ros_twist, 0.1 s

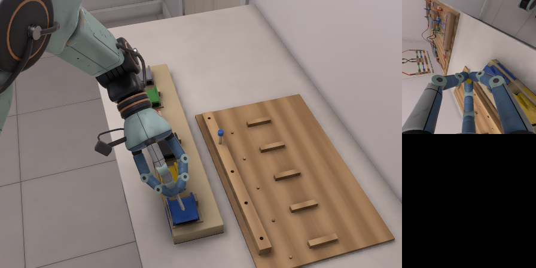R 344 229 128, 26 -76 -59, 11 63 -77, 1, tips 0 -9 145, 7 4 145, -9 4 145. Base. Camera 280 -265 794, 16 67 -73, 97 -23 0

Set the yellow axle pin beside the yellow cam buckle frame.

twist: {linear: {x: -0.017, y: -0.006, z: -0.022}, angular: {x: -0.39, y: -0.11, z: 0.54}}
gripper: {position: 0.000}
thumb: {thumb_x: 0.000, thumb_y: 0.000, thumb_z: 0.000}
index: {index_x: 0.000, index_y: 0.000, index_z: 0.000}
middle: {middle_x: 0.000, middle_y: 0.000, middle_z: 0.000}
cmd_vel: {linear: {x: 0.000, y: 0.000}, angular: {z: 0.00}}
